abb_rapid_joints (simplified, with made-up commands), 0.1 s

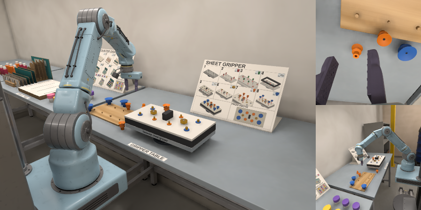R joints -31 37 -3 86 -16 70 -16, 547 270 1003, -5 -1 -100, -39 92 1, 42. Torso joints 530. Base. Camera -243 -644 1370, 69 62 -37, 66 -75 -4
MoveAbsJ [-30.8,37.2,-3.2,86.5,-16.0,69.9,-15.9], v10, fine, tool0;
g_MoveTo 42.3;
Set_torso [530.3];
Set_base [0.0,0.0,0.0];

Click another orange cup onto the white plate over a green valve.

MoveAbsJ [-33.6,41.9,-2.6,83.5,-15.0,65.5,-12.4], v400, fine, tool0;
